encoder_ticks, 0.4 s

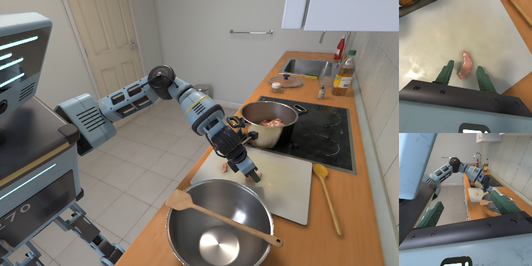R joints 90 17 -2 129 -80 88 -3, 356 -84 364, 6 99 -15, 98 -3 22, 110. L joints -29 137 36 84 -96 58 87, 642 460 40, 35 38 -85, 74 -68 0, 53. Torso joints 387. Camera 753 -82 579, -43 71 -55, 88 48 -5
3075,2236,2027,3518,1134,3044,2016,110,1719,3608,2453,2999,961,2712,3040,53,387

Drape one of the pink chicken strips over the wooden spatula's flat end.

3075,2236,2027,3518,1134,3044,2016,110,1699,3616,2455,2976,964,2700,3036,53,387
